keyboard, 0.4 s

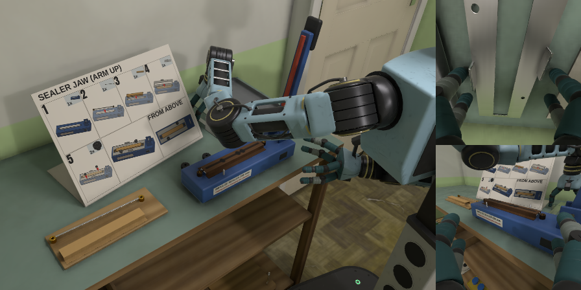R 259 665 803, -98 2 18, 18 -1 98, 112, tips 19 -66 131, 19 66 131, -19 66 131, -19 -66 131. L -16 732 1112, -18 97 18, -69 0 -72, 97, tips 18 56 131, 19 -57 131, -19 -56 131, -19 56 131. Base. Camera 757, 2 62 79, 100 -4 0

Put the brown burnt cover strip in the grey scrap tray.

L> r20
